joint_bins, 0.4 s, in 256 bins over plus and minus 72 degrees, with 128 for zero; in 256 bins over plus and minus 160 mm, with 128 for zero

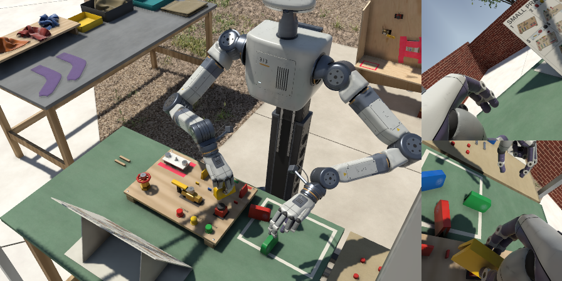R joints 48 22 -53 100 58 -74 -9, 516 20 991, 0 1 -100, 38 92 1, 16, tips 15 32 124, 24 63 125, 7 63 125, -10 43 56, -22 42 51. L joints 21 61 -36 114 18 -33 47, 590 275 1007, 48 -12 -87, -84 21 -50, 41, tips 15 -19 124, 24 -75 126, 7 -74 125, -10 -40 66, -22 -39 60. Torso joints 788. Base. Camera 1294 532 2013, -61 -44 -65, -57 82 -3

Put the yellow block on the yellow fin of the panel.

120 152 137 141 156 125 95 3 128 128 128 128 128 128 128 128 128 128 128 128 128 128 128 128 128 128 128 128 128 128 108 128 128 128 128 128 128 128 128 128 128 128 128 128 128 128 128 128 128 128
